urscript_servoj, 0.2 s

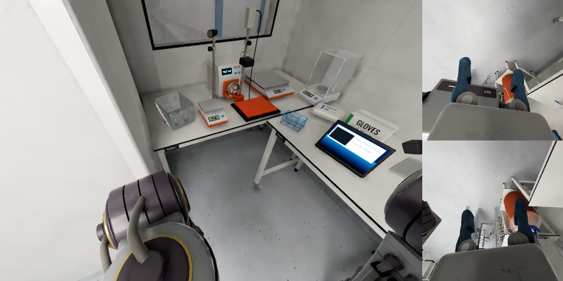R joints 160 -5 -121 112 -66 -73 -58, 45 -457 455, 0 0 -100, 0 -100 0, 72. L joints 162 -14 57 77 46 -79 13, 307 -51 440, 0 0 -100, 0 -100 0, 72. Torso joints 643. Base. Head -41 45. Camera 221 -54 775, 53 -47 -71, -66 -75 0
servoj([2.7842, -0.0807, -2.1113, 1.9498, -1.1433, -1.2803, -1.0038]) # right
rq_move(0) # right
servoj([2.8262, -0.2396, 0.9962, 1.3370, 0.7955, -1.3772, 0.2223]) # left
rq_move(0) # left
set_torso([0.643])
set_base([0.000, 0.000, 0.0000])
set_head([-0.7166, 0.7842])

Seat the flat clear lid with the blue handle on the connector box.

set_base([-0.060, -0.019, 0.0117])
